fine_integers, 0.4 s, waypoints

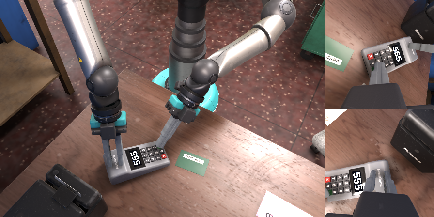R 522 -346 67, 41 -5 -91, -11 -99 0, 16. L 486 -218 50, 38 -59 -71, -12 -80 59, 0. Camera 845 -291 732, -56 12 -82, 21 98 0
52189,-34619,6735,30402,-1709,6595,1626,48644,-21802,4970,24321,131,5391,0

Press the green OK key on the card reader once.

52084,-34587,6042,30443,-1704,6471,1633,48572,-21874,3539,24325,129,5374,133
